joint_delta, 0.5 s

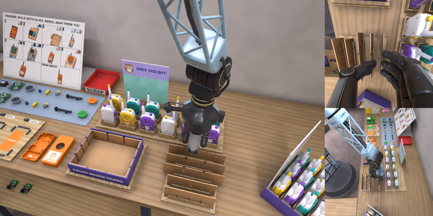R joints -3 49 1 98 -1 33 -23, 751 43 94, 0 0 -100, 89 46 0, 11, tips 0 -18 175, 30 16 178, 0 16 178, -30 16 178. Torso joints 605. Camera 341 -167 650, 57 48 -67, 66 -75 3

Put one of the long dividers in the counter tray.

R488534490480506483496501t500500500i500500500m500500500r500500500 T501
